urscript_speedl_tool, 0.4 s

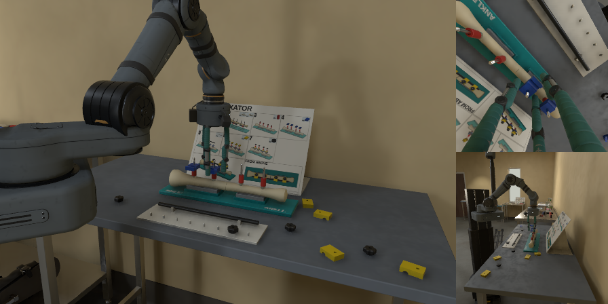R -41 323 1026, 0 100 0, -37 0 -93, 52. Base. Camera 1273, 1 26 97, 100 -2 0

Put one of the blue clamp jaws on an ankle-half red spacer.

speedl(in_tool([-0.029, 0.014, -0.098, 0.01, 0.00, 0.02]), a=5)
rq_move(150)
set_base([0.000, 0.000, 0.000])
